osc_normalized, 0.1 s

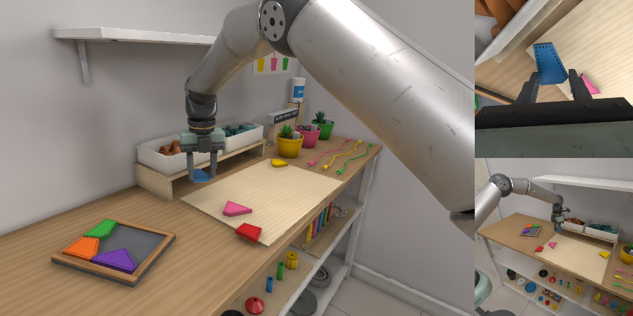R 663 -179 89, 0 0 -100, -56 -83 0, 47. Base. Camera 178 301 401, 57 -74 -36, -79 -62 3

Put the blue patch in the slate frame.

[-0.013, 0.052, 0.001, -0.001, -0.002, -0.114, 0.20, 0.000, 0.000, 0.000]
